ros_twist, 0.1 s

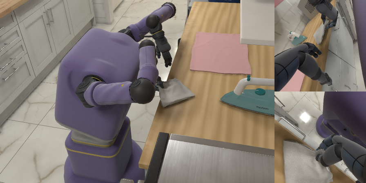R 422 -89 928, 74 -3 -68, -68 2 -74, 0, tips 18 35 103, 26 49 105, 7 49 105. L 392 119 946, 7 8 -99, -69 73 1, 75, tips 17 5 106, 26 -86 107, 7 -86 107. Camera 656 -1144 1730, -25 76 -61, 96 27 -6

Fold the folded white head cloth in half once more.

right_twist: {linear: {x: 0.031, y: -0.001, z: 0.137}, angular: {x: 0.03, y: 0.37, z: -0.04}}
right_gripper: {position: 0.000}
right_thumb: {thumb_x: 0.000, thumb_y: 0.000, thumb_z: 0.000}
right_index: {index_x: 0.000, index_y: 0.000, index_z: 0.000}
right_middle: {middle_x: 0.000, middle_y: 0.000, middle_z: 0.000}
left_twist: {linear: {x: 0.000, y: 0.000, z: 0.000}, angular: {x: 0.00, y: 0.00, z: 0.00}}
left_gripper: {position: 0.075}
left_thumb: {thumb_x: 0.000, thumb_y: 0.000, thumb_z: 0.000}
left_index: {index_x: 0.000, index_y: 0.000, index_z: 0.000}
left_middle: {middle_x: 0.000, middle_y: 0.000, middle_z: 0.000}
